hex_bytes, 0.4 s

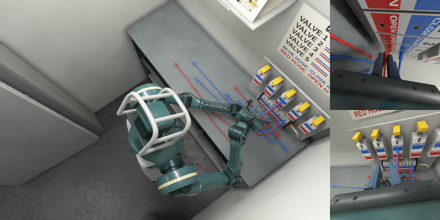R 319 1046 362, 62 44 65, 72 0 -69, 21. L 450 1316 380, 93 21 -30, 15 -97 -22, 12. Base. Camera 1393, -12 93 34, 99 12 0

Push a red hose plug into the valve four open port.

7E17E27FB8338007E7CE288280785F800800800FF3800800800
